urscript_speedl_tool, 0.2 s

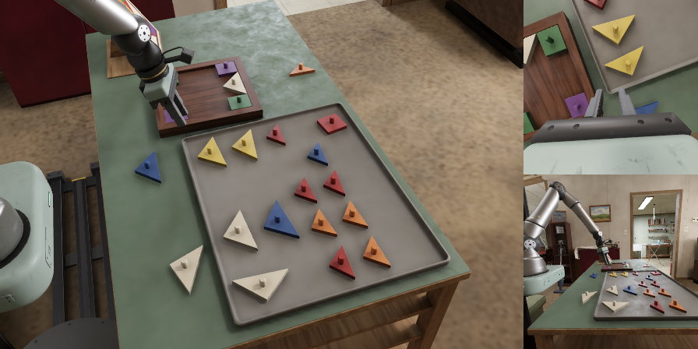R -219 708 900, 29 96 0, 1 0 -100, 28. Base. Camera 800, -3 71 70, 100 5 0

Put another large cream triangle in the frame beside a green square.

speedl(in_tool([0.088, 0.192, 0.023, -0.09, -0.13, 0.33]), a=5)
rq_move(190)
set_base([0.000, 0.000, 0.00])
